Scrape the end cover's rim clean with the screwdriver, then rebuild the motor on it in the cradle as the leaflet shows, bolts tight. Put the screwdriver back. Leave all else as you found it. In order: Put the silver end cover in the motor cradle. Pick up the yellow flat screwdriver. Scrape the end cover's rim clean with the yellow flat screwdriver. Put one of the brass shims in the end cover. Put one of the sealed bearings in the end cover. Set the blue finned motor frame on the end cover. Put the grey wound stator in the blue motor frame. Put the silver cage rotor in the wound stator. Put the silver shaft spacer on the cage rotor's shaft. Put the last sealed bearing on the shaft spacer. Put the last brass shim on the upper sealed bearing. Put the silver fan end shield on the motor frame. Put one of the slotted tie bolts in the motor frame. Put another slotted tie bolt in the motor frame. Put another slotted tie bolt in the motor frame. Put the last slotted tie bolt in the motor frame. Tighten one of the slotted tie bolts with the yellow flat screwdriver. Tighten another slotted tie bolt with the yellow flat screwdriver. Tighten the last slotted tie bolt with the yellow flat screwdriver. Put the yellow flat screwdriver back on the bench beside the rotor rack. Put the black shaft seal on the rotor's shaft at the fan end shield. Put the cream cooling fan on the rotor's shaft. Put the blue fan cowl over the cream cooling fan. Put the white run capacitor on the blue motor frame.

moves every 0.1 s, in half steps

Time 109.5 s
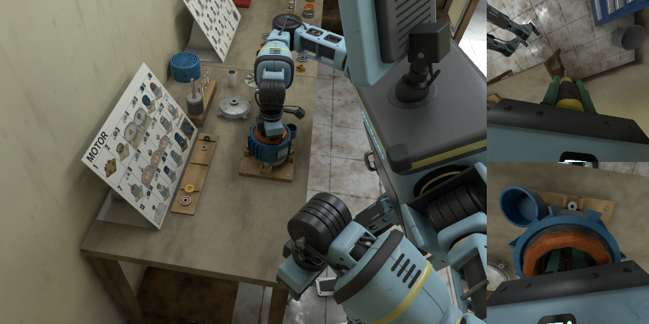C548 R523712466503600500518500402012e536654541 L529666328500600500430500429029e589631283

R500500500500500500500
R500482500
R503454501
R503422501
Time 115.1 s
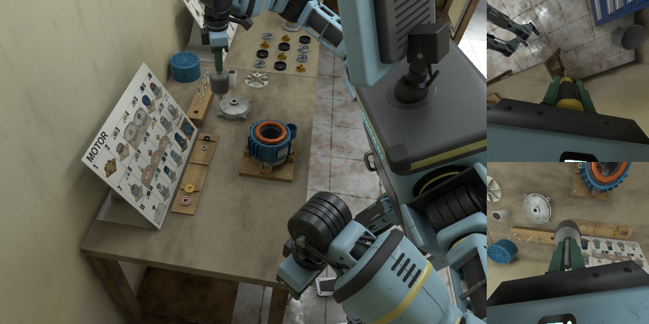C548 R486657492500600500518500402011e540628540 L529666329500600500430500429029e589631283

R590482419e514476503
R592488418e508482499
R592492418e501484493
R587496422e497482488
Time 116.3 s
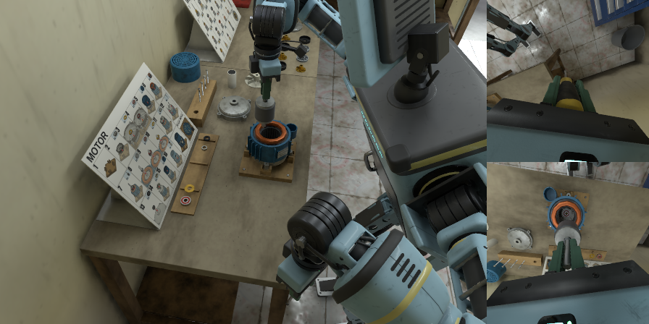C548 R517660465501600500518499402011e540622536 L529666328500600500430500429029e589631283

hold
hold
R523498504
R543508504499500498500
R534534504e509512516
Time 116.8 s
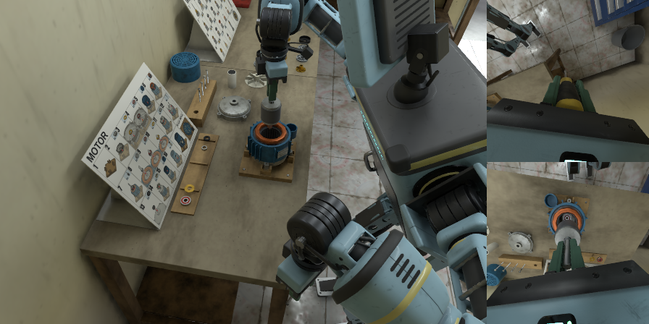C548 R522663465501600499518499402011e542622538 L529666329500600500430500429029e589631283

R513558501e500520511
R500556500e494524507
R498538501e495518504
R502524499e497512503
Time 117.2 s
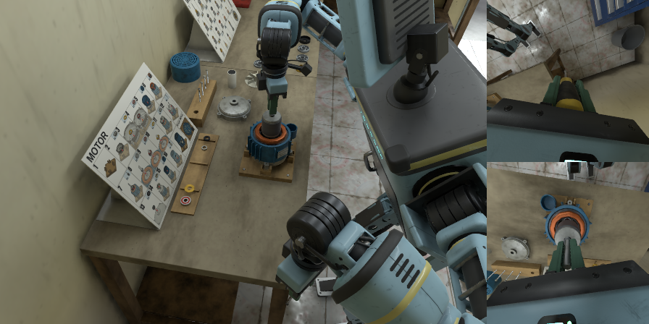C548 R523675466501600499518499402011e541628540 L529666329500600500430500429029e589631283

R502514499e499506503
R502504499e499504503
Re501498502
hold
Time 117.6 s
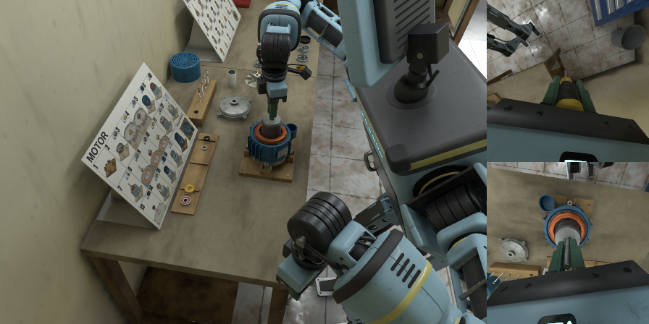C548 R523678465502600499518499402011e541629540 L529666329500600500430500429029e589631283

hold
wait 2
R502516499
R502540499
R503552501
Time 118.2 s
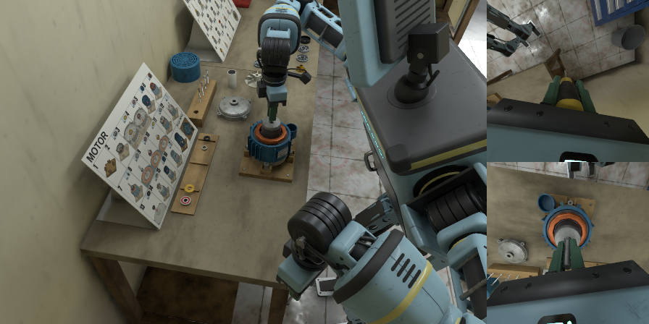C548 R523683465501600499518499402011e540631540 L529666329500600500430500429029e589631283

R502548499e495522504
R502534499e497514503
R502518499e497508499
R502506499e501502502
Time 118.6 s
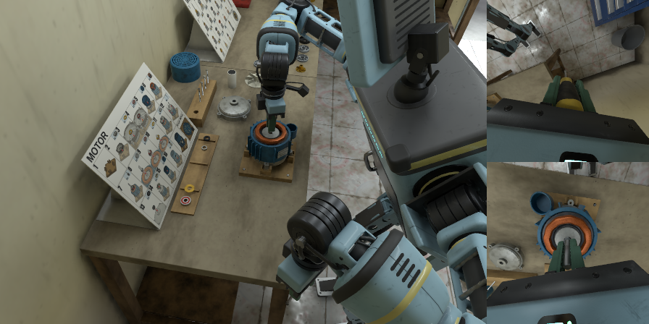C548 R523692465501600500518500402011e539635541 L529666329500600500430500429029e589631283

Re501502504
hold
hold
hold
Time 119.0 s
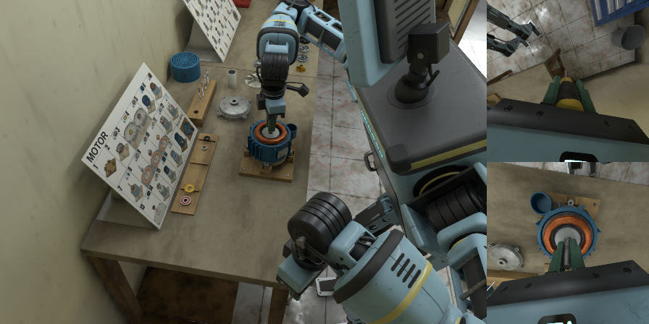C548 R523692466501600500518499402011e539635541 L529666329500600500430500429029e589631283

hold
R502508499499500498525
hold
hold
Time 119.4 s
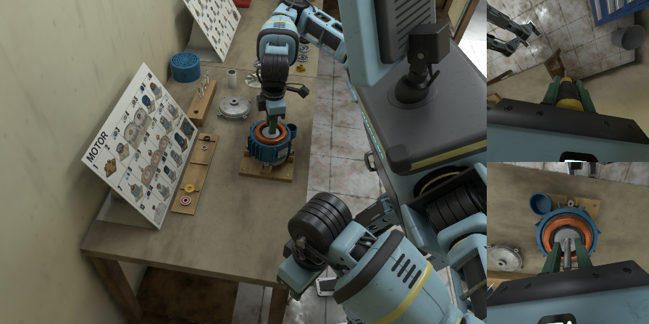C548 R523693465501600500518499402033e539635541 L529666328500600500430500429029e589631283

hold
R500496500
R500472500
R500442500e509472501
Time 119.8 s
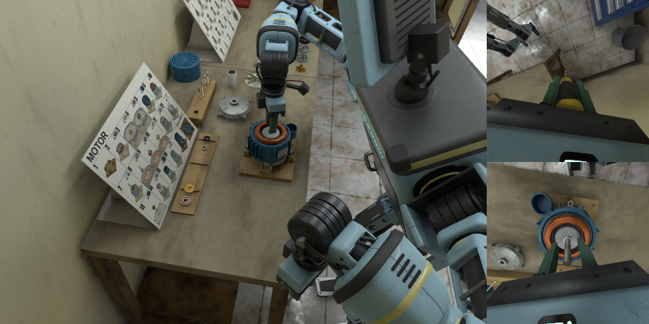C548 R523688465502600499518499402036e539635541 L529666329500600500430500429029e589631283

R500414500500498500500e512458497
R494404502500496500500e511460496
R460448507500488500500e500484494
R424508515500478500500e486516491
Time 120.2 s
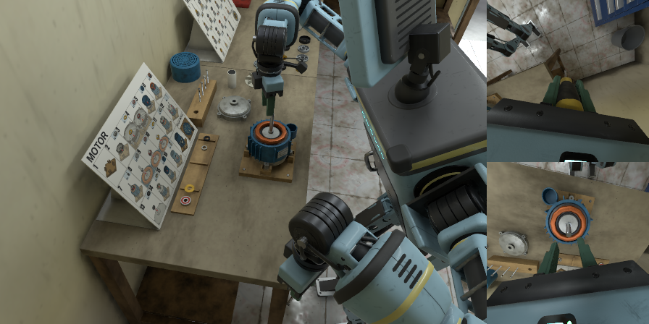C548 R517674466501600499525499403036e541628540 L530666328500600500430500429029e589631283

R407552520500476500500e479534491
R408576522501476502500e480538493
R411584520501474502500
R411584519501474502500
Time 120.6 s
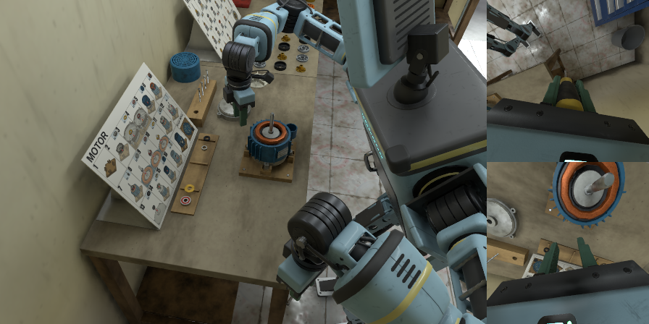C548 R497690471502600499543499410036e536636538 L529666328500600500430500429029e589631283

R410584517501474502500
R412586518501476504500
R415584519501476504500e473536470
R421578519501478502500e474534467
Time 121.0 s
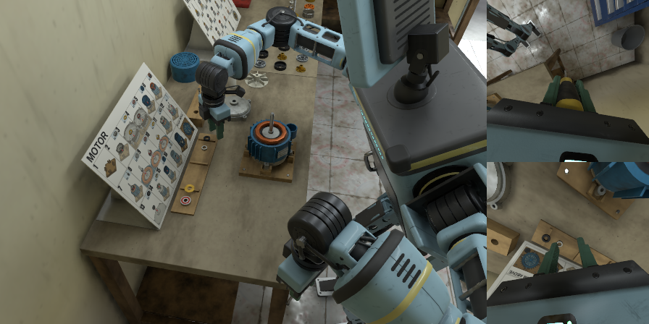C548 R478708475501600500559499419036e530645532 L529666329500600500430500429029e589631283

R437562515499482503500e477528470
R454544510499486503500
R476522505
hold
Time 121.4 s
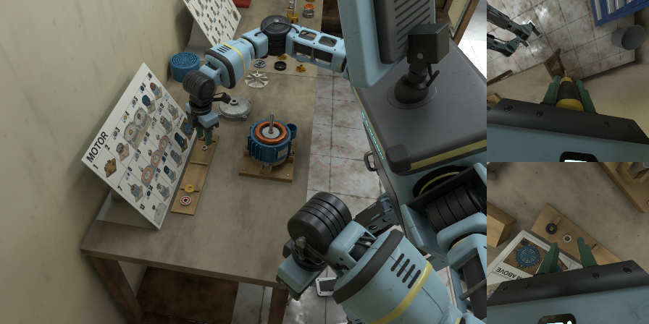C548 R470716476501600499565499424036e527649527 L529666328500600500430500429029e589631283

R500502500501500502500
hold
hold
R496520500500500500496
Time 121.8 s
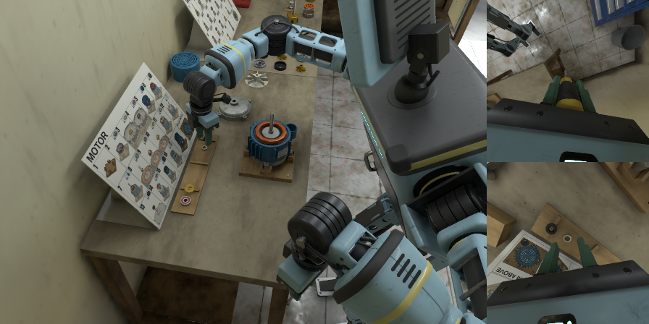C548 R470716476500600500565500424036e527649527 L529666328500600500430500429029e589631283

R493540499
R496546500
R497538499
R500522500
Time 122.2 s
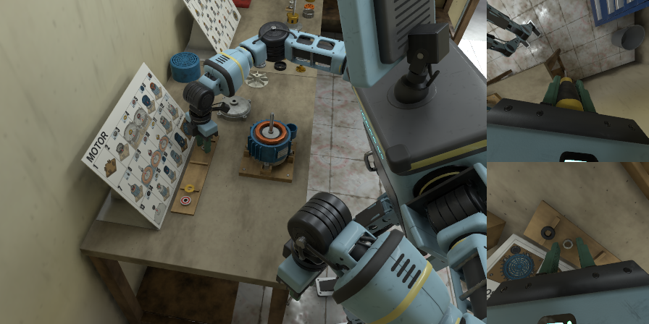C548 R469725476500600500565500424032e526654526 L529666328500600500430500429029e589631283

R500506500
hold
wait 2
R500500500500500500468
hold
